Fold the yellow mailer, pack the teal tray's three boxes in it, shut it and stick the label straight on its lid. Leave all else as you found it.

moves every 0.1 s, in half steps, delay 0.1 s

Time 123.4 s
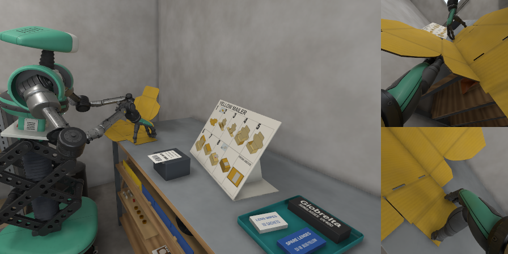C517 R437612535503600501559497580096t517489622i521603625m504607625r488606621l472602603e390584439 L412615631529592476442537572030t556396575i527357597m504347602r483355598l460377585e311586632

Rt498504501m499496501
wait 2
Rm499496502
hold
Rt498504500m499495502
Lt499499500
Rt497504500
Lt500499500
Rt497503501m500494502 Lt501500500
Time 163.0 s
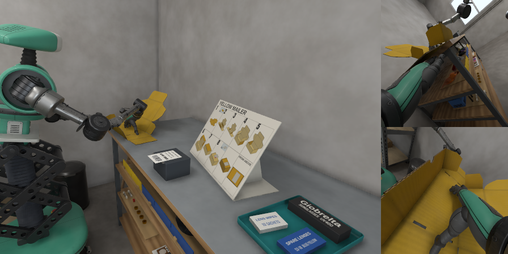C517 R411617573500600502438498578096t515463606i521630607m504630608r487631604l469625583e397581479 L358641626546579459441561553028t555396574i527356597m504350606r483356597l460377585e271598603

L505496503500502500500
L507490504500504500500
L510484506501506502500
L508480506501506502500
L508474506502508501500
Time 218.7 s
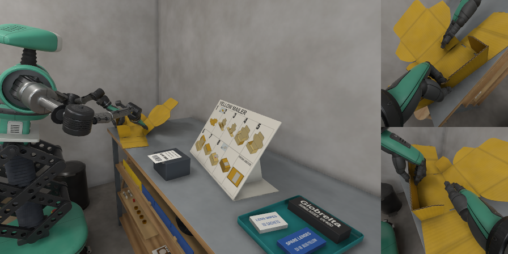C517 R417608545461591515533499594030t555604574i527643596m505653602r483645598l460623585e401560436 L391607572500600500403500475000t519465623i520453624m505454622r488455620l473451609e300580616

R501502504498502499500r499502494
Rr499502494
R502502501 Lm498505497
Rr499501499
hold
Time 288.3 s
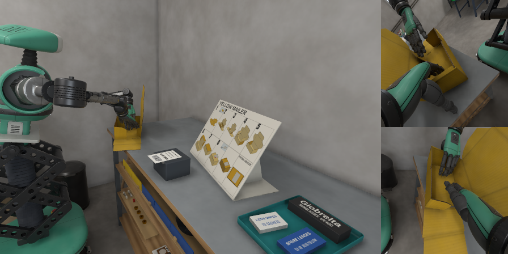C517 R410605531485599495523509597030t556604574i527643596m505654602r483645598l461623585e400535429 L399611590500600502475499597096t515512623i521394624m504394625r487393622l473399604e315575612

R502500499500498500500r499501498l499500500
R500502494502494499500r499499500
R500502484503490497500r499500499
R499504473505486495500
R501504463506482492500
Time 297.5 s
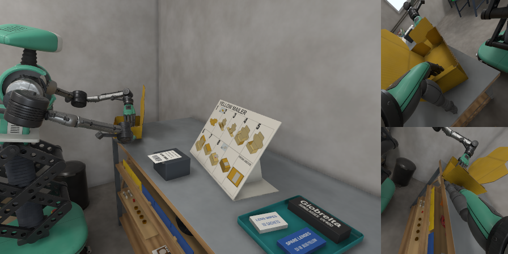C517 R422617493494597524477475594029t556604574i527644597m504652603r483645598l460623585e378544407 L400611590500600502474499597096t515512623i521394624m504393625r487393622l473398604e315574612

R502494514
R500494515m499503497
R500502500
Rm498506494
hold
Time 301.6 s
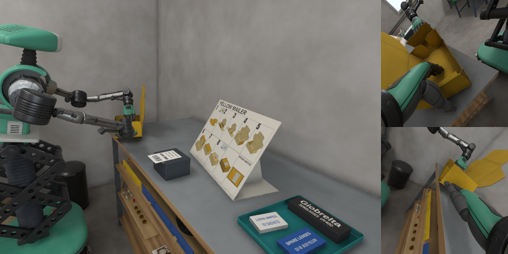C517 R421614502494596527477472593024t556604574i527644597m504641614r483645598l460623585e383543410 L399612591500600501475499597096t515508623i521394624m504395625r487393622l473397603e315574612

Rm500517482 Lt500497501m500508502
R502500501500500500500m500518481 Lt500497501m500508503
R502500501m500518479
Rm500511483 Lm500507502
L499522496t500498500
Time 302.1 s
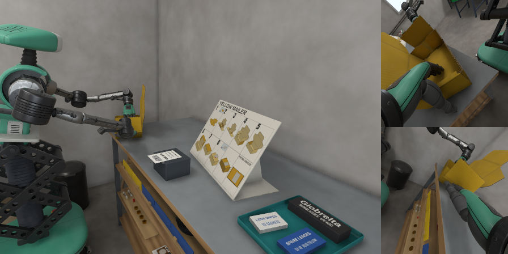C517 R421614502494596528478472593031t556604574i527644597m505656599r483645598l460623585e382543410 L399611591500600501475499597096t515510623i521394624m504396625r487393622l473397603e315574612

Lm500506502
hold
Rm500500499 Lt500499501m500505502
Rm500499501
Rm500497504 L499520496m500504502
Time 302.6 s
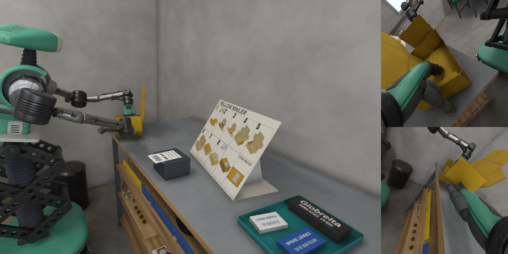C517 R421614502494596527477473593035t556604574i527644597m504664586r483645598l460623585e383543410 L399611591500600501475499597096t516508623i521394624m504396626r487393622l473397603e315574612

Rm500495507 Lm500504502
Rm500495508 Lt500497500m500503501
Rm500495508 Lt500498500
Rm499495507
Rm499495507 Lm501502501
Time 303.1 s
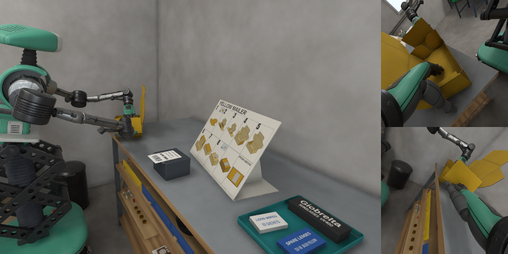C517 R421613502494596527478472593033t556604574i527644597m505660592r483645598l460623585e382543410 L399611591500600501475499597096t516509623i521394624m504396626r487393622l472397603e315574612

Rm499495506 Lm501501501
Rm500496506
Rm500496505 Lm500501501
Rm500497505 Lm500500501
Rm500496505
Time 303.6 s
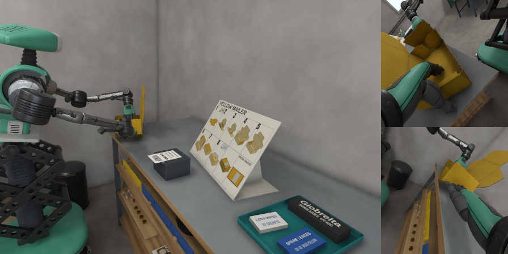C517 R421613502494596528478472593031t556604574i527644597m504656599r483645598l460623585e382543410 L399611591500600502475499597096t516509623i521394624m504396625r487393622l472397603e315574612

Rm499495506 Lm500499501
Rm499495506
hold
Lm501498501
hold
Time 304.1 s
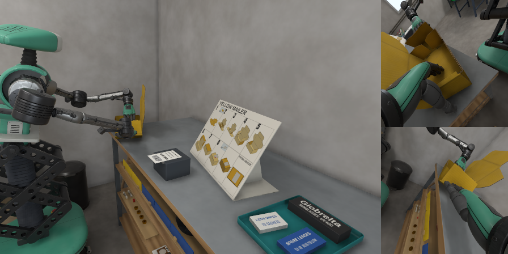C517 R421613502494596528478471593029t556604574i527644597m504652604r483645598l460623585e382543409 L399611591500600502475498597096t516509623i521394624m504395625r487393622l472397603e315574612

hold
Lm500497501
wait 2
Lm500496501
Rm500499501
hold
Lm500495500
Rm500499500
Lm500494500
Rm499500499
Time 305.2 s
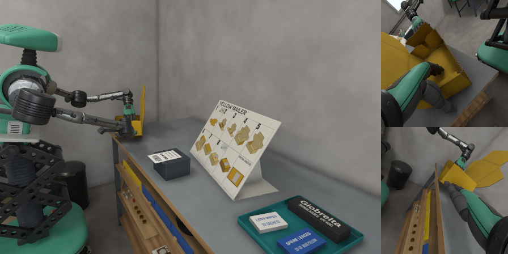C517 R421613502494596528478471593029t556604574i527644597m504652604r483645598l460623585e382543409 L399611591500600502474499597096t515509623i521394624m504395626r487393622l472397603e315574612

Lm500494500
Rm499499501
Lm500493499
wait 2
Rm500499502 Lm500493500
L500520494
Rm500500501 Lm500492500
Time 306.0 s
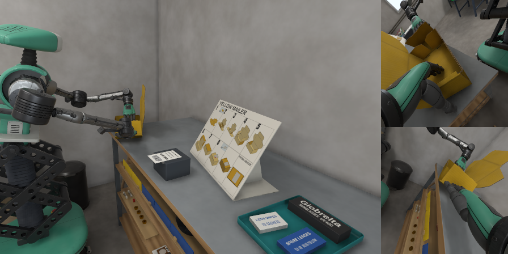C517 R421613502494596528478472593029t556604574i527644597m504652603r483645598l460623585e382543410 L399611591500600502474498597096t515509623i521394624m504395625r487393622l472397603e315574612

Rm500501499
hold
Rm500501499
hold
hold
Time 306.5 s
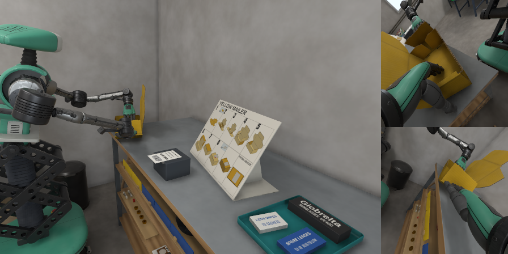C517 R421613502494596528478472593030t556604574i527644597m504654601r483645598l460623585e382543410 L399611591500600502474498597096t515509623i521394624m504395625r487393622l472397603e315574612

Lm499491499
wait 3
Rm499499501 Lm499492500
hold
hold
Rm500498501 Lm500494500
Rm500499500 Lm500495500
Rm500498501 Lm500496500
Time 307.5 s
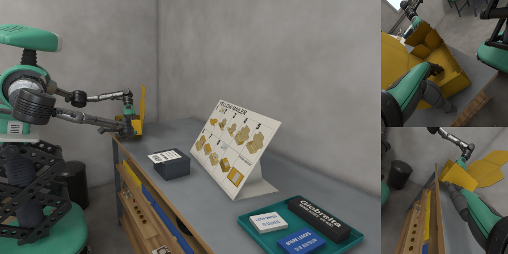C517 R421613502494596528478472593030t556604574i527644597m504655601r483645598l460623585e382543410 L399611591500600502475498597096t515509623i521394624m504391625r487393622l472397603e315574612

Lm500497500
Lm500498500
Rm499497504
Lm500499500
Lm500500501
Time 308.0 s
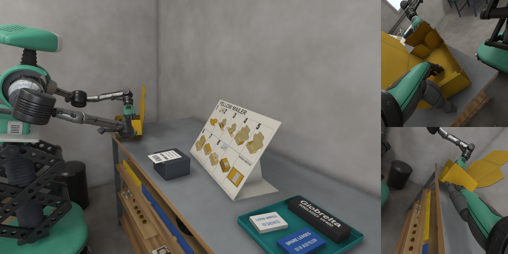C517 R421613502494596528478472593030t556604574i527644597m504654600r483645598l460623585e382543410 L399611591500600502474498597096t516509623i521394624m504390625r487393622l472397603e315574612

Lm500501501
Lm500502501
hold
Lm500503501
hold
Rm500499502 Lm500504501
Lm500505502
Rm500500501
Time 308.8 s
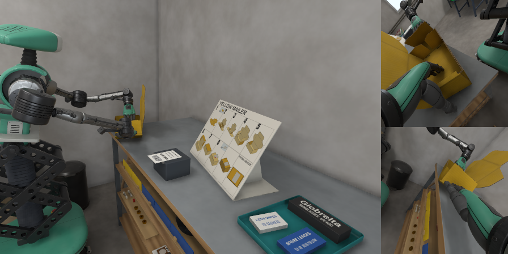C517 R421613502494596528478472593029t556604574i527644597m504653603r483645598l460623585e382543409 L399612591500600502475498597096t516509623i521394624m504390625r487393622l472397603e315574612

Lm501506502
Rm500500499 Lm501507502
Rm500501499
Lm501508502
Rm499499501
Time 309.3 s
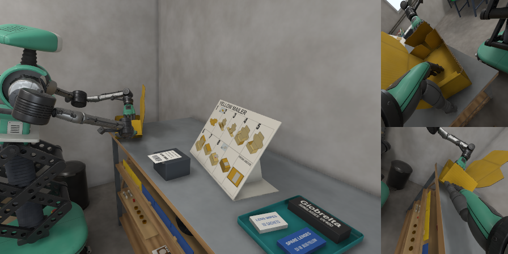C517 R421613502494596528478472593030t556604574i527644597m504654602r483645598l460623585e382543410 L399611591500600502475498597096t516509623i521394624m504391625r487393622l472397603e315574612

Rm499497503 Lm501509502
Lm501510502
Rm500499501
Rm500498501 Lm501511502
R502506501
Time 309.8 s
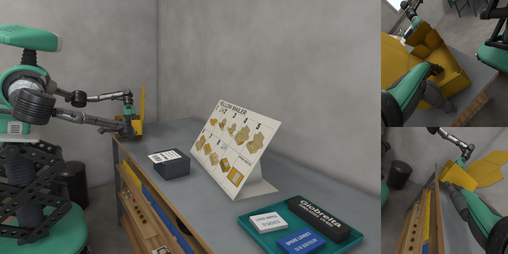C517 R421613502494596528478472593030t556604574i527644597m504654602r483645598l460623585e382543409 L399611591500600502475498597096t516509623i521394624m504391625r487393622l472397603e315574612

R504508499496498501500 Lm501512502
R505510497496496501500m499498503
R507512494m499498502 Lm501512502
R506512498498498501500m499498503 Lm501512502
R503512503
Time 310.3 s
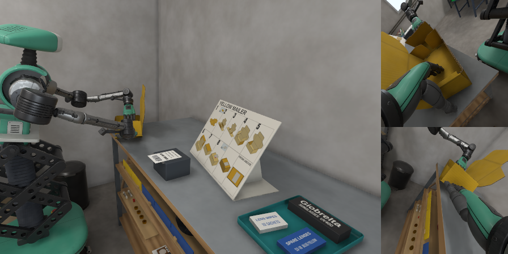C517 R422614501493596527476472593030t556604574i527644597m504653602r483645598l460623585e383543410 L399611591500600502475498597096t516509623i521394624m504392625r487393622l472397603e315574612

R500512508m499498503 Lm500512502
R499512513m499499502
R499506513 Lt499499500
R499500513494500500500
R500498515m499500500
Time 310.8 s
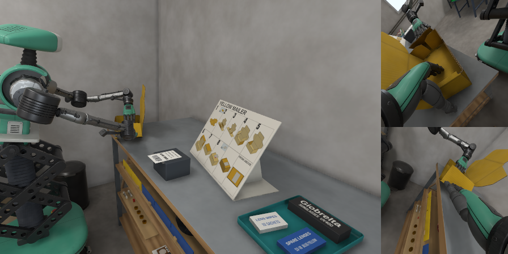C517 R422616503492596528476471593030t556604574i527644597m505653603r483645598l460623585e385542411 L399611591500600502475498597096t516509623i521394624m504394625r487393622l472397603e315574612

R498498515m498500500
R500498515
R502506499498500501500m498500500
R503510497m498500500
Rm498500500
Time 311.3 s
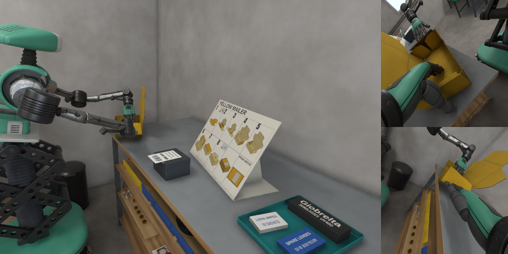C517 R421615504492596529476470592030t556604574i527644597m504655601r483645598l460623585e385542411 L399611591500600501475499597096t515509623i521394624m504394625r487393622l472397603e315574612

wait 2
Lm501510502
Rm498498501
hold
Rm499497502
Rm499497503 Lm500510502
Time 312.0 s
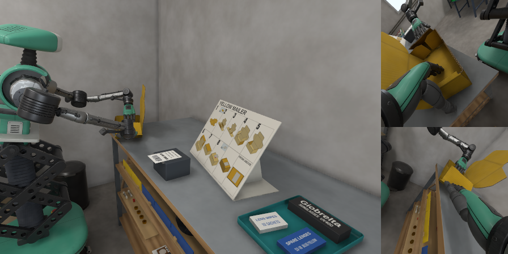C517 R421615504492596528476471592030t556604574i527644597m504654600r483645598l460623585e385542411 L399611591500600502475499597096t515509623i521394624m504394625r487393622l472397603e315574612

Rm499499501
hold
Rm499499501 Lm500509502
hold
Rm499500501
hold
Rm499499502
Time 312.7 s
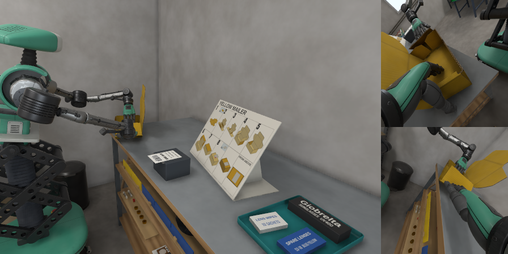C517 R421615504492596528476471593030t556604574i527644597m504654601r483645598l460623585e385542411 L399611591500600501475499597096t515509623i521394624m504394625r487393622l472397603e315574612

Rm499496504
hold
Rm499496504
Rm499497504 Lt500499501
Lm500508502
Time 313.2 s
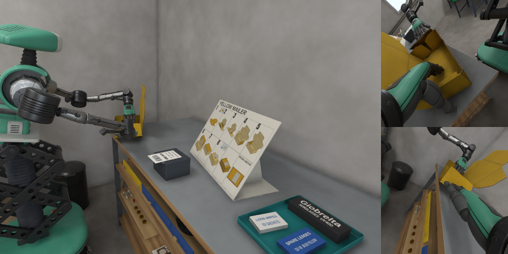C517 R421615504492596528476471593028t556604574i527644597m504651604r483645598l460623585e385542411 L399611591500600501475499597096t515509623i521394624m504394625r487393622l472397603e315574612

hold
Rm499501500
Rm499502498
Rm499502499
Rm499500500
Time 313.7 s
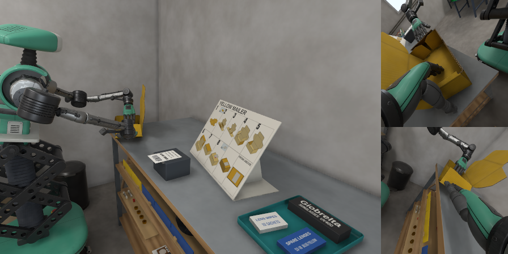C517 R421615504492596528476471593028t556604574i527644597m504651606r483645598l460623585e385542411 L399611591500600501475499597096t515510623i521394624m504394625r487393622l472397603e315574612

Rm499501499
hold
hold
Rm499502498 Lm500507502
Rm499502497
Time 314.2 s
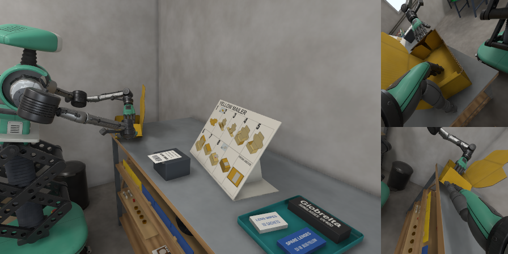C517 R421615504492596528476471593029t556604574i527644597m504652604r483645598l460623585e385542411 L399611591500600501475499597096t515509623i521394624m504394625r487393622l472397603e315574612

hold
Rm499501499
Rm499501498 Lm500507501
Rm499502497
Rm499502497
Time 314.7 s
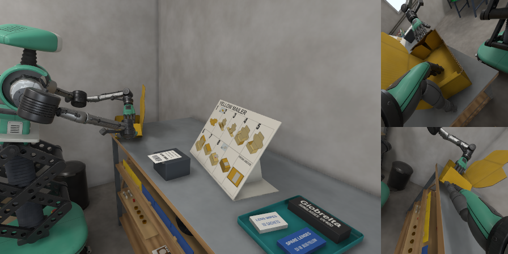C517 R421615504492596528476471593030t556604574i527644597m504654602r483645598l460623585e385542411 L399611591500600501475499597096t516508623i521394624m504394625r487393622l472397603e315574612

Rm499502497
Rm499502496
Rm499502496 Lm500507502
Rm499502496
Rm499502495
Rm499503494
Rm499503494 Lm500506502
Rm499501495
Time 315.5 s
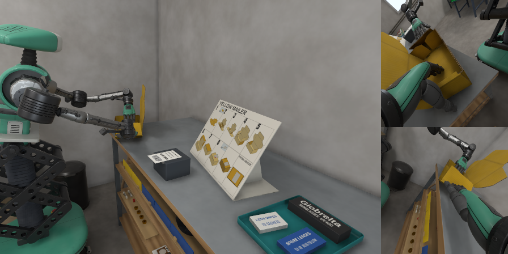C517 R421615504492596528476471593031t556604574i527644597m504655598r483645598l460623585e385542412 L399611591500600502475499597096t516508623i521394624m504394625r487393622l472397603e315574612

hold
Rm499499500 Lt501500500
Rm499499502 Lm500506501
Rm499499503
Rm499498504
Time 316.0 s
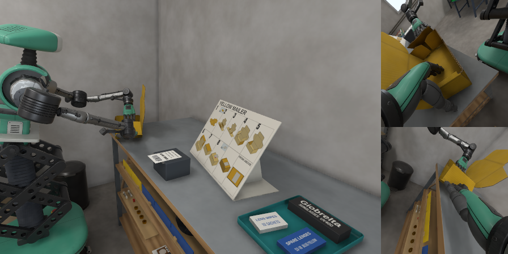C517 R421615504492596528476471593031t556604574i527644597m504656595r483645598l460623585e385542412 L399611591500600502475499597096t517508623i521394624m504394625r487393622l472397603e315574612

Rm500498504
R502504501496500499500m500498504 Lt499500500
R505506497494500500500m500498504
R507504488m500498504
R510502475494498500500m499498504 Lt499499500m500506502
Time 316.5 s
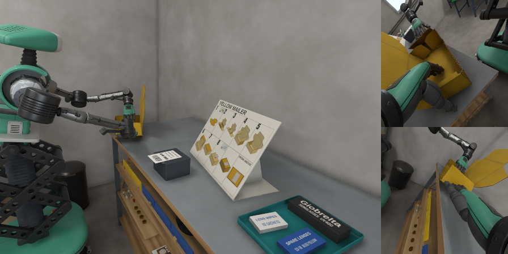C517 R422615503493596526476473593031t556604574i527644597m505655599r483645598l460623585e385542412 L399611591500600502475498597096t516508623i521394624m504394625r487393622l472397603e315574612

R511498462m499498503 Lt499499500
R511510456498500499500m499497504
R513530453502500499500m500499502 Lt499500500
R512544466507500502500m501500500 Lt499500500
R507546488507500502500m501501499
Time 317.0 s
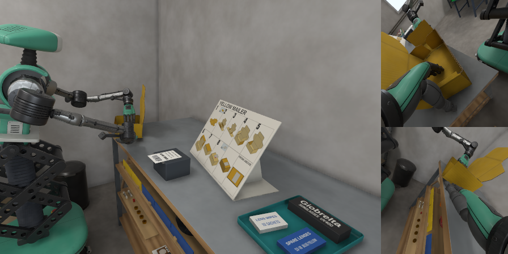C517 R424618493493596526475473593029t556604574i527644597m504653603r483645598l460623585e382543409 L399611591500600502475498597096t516508623i521394624m504394625r487393622l472397603e315574612

R503538505505500503500m501502497
R499528511502500501500m500503496
R500516508
hold
R502502501
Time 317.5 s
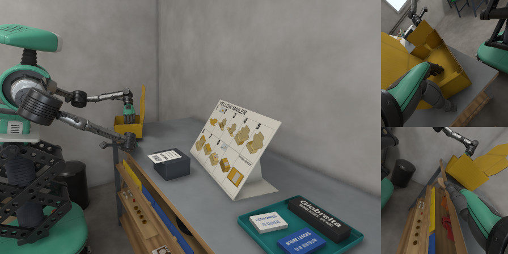C517 R424626494492595529475469592029t556604574i527644597m504652604r483645598l460623585e385543412 L399611591500600502475498597096t515508623i521394624m504394625r487393622l472397603e315574612

hold
hold
Lm499505502
hold
hold
hold
hold
hold
Lm500505501
hold
hold
hold
Lt501500500
hold
hold
hold
Lt499500500
hold
hold
hold
hold
Lt499500500
hold
Lm499505502
hold
hold
hold
hold
hold
Lm500504502
hold
hold
hold
hold
hold
hold
Lm499504501
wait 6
Lm500504501
hold
hold
hold
hold
hold
R501500504 Lm500504502
R501500510 Lt501500500
R499498513
